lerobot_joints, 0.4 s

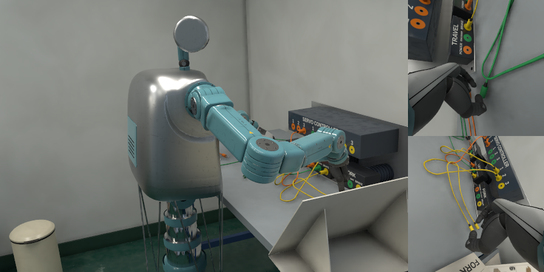R joints 7 72 -9 114 73 -50 -28, 448 -378 113, 18 -17 -97, 68 73 0, 13, tips 17 27 107, 17 66 108, 6 44 74. L joints 33 48 -35 82 53 -39 -42, 581 380 19, 37 33 -87, -67 74 0, 12, tips 17 -28 106, 17 -66 108, 6 -44 74. Torso joints 319. Base. Camera -342 -1386 653, 30 92 -26, 94 -33 -7
{"right_j1.pos": 6.7, "right_j2.pos": 71.9, "right_j3.pos": -9.4, "right_j4.pos": 113.5, "right_j5.pos": 72.8, "right_j6.pos": -49.9, "right_j7.pos": -27.5, "right_grip.pos": 13, "right_thumb_x.pos": 17.0, "right_thumb_y.pos": 27.4, "right_thumb_z.pos": 106.6, "right_index_x.pos": 17.2, "right_index_y.pos": 66.4, "right_index_z.pos": 108.2, "right_middle_x.pos": 6.3, "right_middle_y.pos": 43.5, "right_middle_z.pos": 73.8, "left_j1.pos": 33.3, "left_j2.pos": 48.3, "left_j3.pos": -34.7, "left_j4.pos": 81.9, "left_j5.pos": 52.8, "left_j6.pos": -38.6, "left_j7.pos": -42.0, "left_grip.pos": 13, "left_thumb_x.pos": 17.1, "left_thumb_y.pos": -27.8, "left_thumb_z.pos": 106.1, "left_index_x.pos": 17.4, "left_index_y.pos": -66.0, "left_index_z.pos": 108.1, "left_middle_x.pos": 6.4, "left_middle_y.pos": -43.7, "left_middle_z.pos": 74.3, "t1.pos": 319.4, "forward.pos": 0.0, "left.pos": 0.0, "turn_left.pos": 0.0}

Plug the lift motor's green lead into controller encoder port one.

{"right_j1.pos": 6.7, "right_j2.pos": 71.9, "right_j3.pos": -9.4, "right_j4.pos": 113.6, "right_j5.pos": 72.7, "right_j6.pos": -49.9, "right_j7.pos": -27.5, "right_grip.pos": 13, "right_thumb_x.pos": 17.0, "right_thumb_y.pos": 27.4, "right_thumb_z.pos": 106.6, "right_index_x.pos": 17.0, "right_index_y.pos": 67.0, "right_index_z.pos": 108.3, "right_middle_x.pos": 6.3, "right_middle_y.pos": 43.0, "right_middle_z.pos": 73.5, "left_j1.pos": 33.9, "left_j2.pos": 49.7, "left_j3.pos": -34.0, "left_j4.pos": 84.6, "left_j5.pos": 52.9, "left_j6.pos": -40.9, "left_j7.pos": -40.5, "left_grip.pos": 13, "left_thumb_x.pos": 17.0, "left_thumb_y.pos": -27.9, "left_thumb_z.pos": 106.1, "left_index_x.pos": 17.4, "left_index_y.pos": -65.9, "left_index_z.pos": 108.0, "left_middle_x.pos": 5.7, "left_middle_y.pos": -43.8, "left_middle_z.pos": 74.5, "t1.pos": 319.4, "forward.pos": -0.1, "left.pos": 0.2, "turn_left.pos": 0.0}
